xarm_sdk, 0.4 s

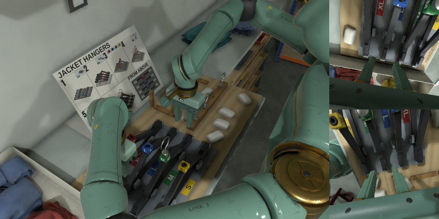R 422 26 166, 1 0 -100, 100 -1 1, 34. L 484 279 160, 0 0 -100, -100 0 0, 39. Base. Camera 132 580 807, 40 -60 -69, -84 -54 -1
right.set_servo_cartesian([422.2, 26.4, 165.6, 179.6, -0.1, 89.4])
right.set_gripper_position(266)
left.set_servo_cartesian([483.8, 278.7, 160.1, -179.8, 0.1, -90.2])
left.set_gripper_position(300)
base.move(0.0, 0.0, 0.0)

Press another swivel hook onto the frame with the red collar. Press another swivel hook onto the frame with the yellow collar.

right.set_servo_cartesian([431.3, -97.0, 147.8, 180.0, 0.3, 89.8])
right.set_gripper_position(290)
left.set_servo_cartesian([473.0, 167.3, 161.1, -180.2, -0.1, -90.1])
left.set_gripper_position(268)
base.move(0.2, 0.1, 0.0)
